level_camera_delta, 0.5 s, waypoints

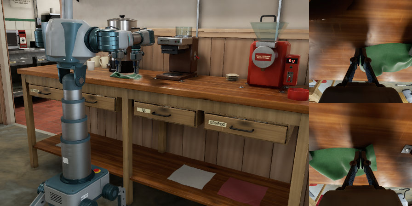R -126 288 2016, 1 100 1, 92 -1 -40, 2. L -261 287 2083, 0 100 0, 86 0 -51, 2. Base. Camera 1226, 0 25 97, 100 -1 0

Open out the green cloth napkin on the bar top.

R492429454500515501498 L495429466500500500499 B500500500
